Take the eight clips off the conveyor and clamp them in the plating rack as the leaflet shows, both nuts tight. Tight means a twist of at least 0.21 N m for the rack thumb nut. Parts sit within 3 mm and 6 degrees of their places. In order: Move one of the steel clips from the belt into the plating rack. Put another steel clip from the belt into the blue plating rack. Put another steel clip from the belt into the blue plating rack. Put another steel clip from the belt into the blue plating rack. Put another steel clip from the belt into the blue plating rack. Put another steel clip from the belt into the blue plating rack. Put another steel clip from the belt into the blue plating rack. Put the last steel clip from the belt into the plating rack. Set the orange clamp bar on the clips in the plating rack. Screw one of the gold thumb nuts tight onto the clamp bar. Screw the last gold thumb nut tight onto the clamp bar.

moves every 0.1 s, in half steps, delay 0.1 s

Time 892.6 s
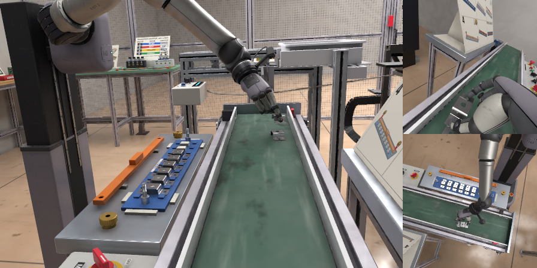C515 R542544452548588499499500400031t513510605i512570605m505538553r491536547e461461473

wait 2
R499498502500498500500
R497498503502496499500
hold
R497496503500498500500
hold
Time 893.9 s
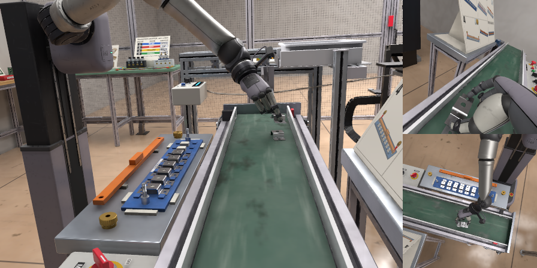C515 R542544453548588500500500400031t513510605i512570605m505538553r491536547e461461473

hold
R499498502
hold
hold
R499496502498502499500
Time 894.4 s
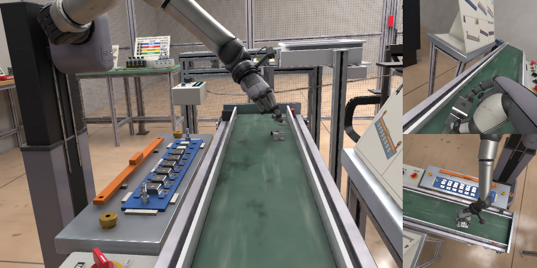C515 R542544453548588500500500400031t513510605i512570605m505538553r491536547e461461473

hold
hold
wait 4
R499498502500498500500
hold
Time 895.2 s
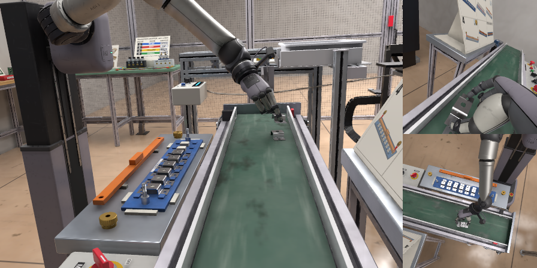C515 R542544453548588499499499400031t513510605i512570605m505538553r491536547e461461473

R496498501
hold
hold
hold
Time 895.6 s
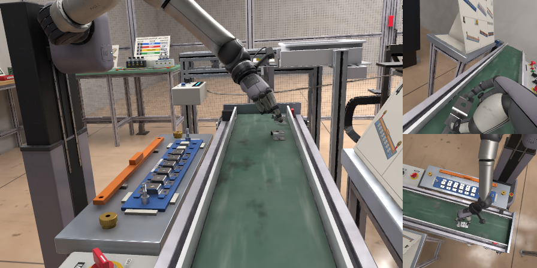C515 R542544452548588500500500400031t513510605i512570605m505538553r491536547e461461473

hold
R501496502502502501500
hold
hold
hold
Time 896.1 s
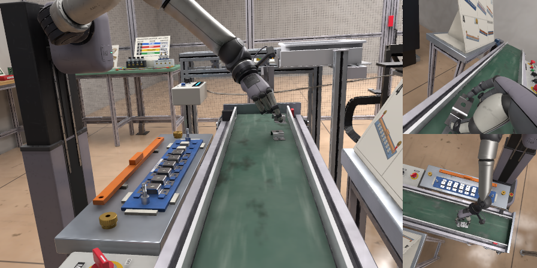C515 R542544452548588500499501400031t513510605i512570605m505538553r491536547e461461473

R499498502498500499500
R499498502498502499500
hold
hold
